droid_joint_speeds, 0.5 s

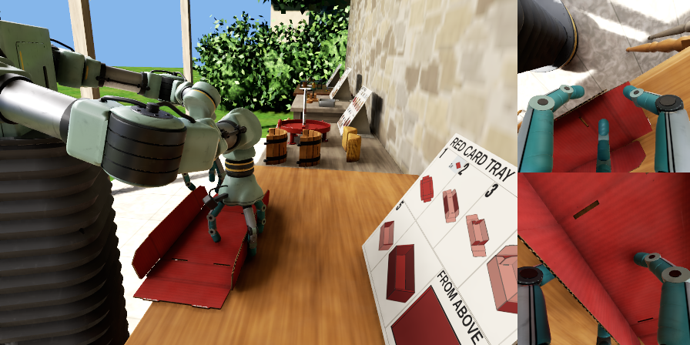R joints 74 35 -88 96 -137 101 111, 517 -175 800, 4 -1 -100, -16 99 -1, 97, tips 0 -56 146, 49 28 146, -49 29 147. L joints 76 24 -86 105 -147 119 107, 464 93 832, 4 10 -99, 38 92 10, 65, tips 0 41 147, 35 -20 147, -35 -21 147. Torso joints 330. Base. Camera 392 -881 1187, 21 93 -31, 98 -21 1

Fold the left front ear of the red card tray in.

[0.00, 0.00, 0.00, 0.00, 0.00, 0.00, 0.00, 0.32, 0.000, 0.000, 0.000, -0.002, 0.000, 0.002, 0.000, 0.000, 0.000, 0.14, -0.23, -0.06, -0.42, 0.17, -0.13, -0.10, 0.54, 0.000, 0.000, 0.000, 0.000, 0.000, 0.000, 0.000, 0.000, 0.000, 0.000, 0.000, 0.000, 0.000]
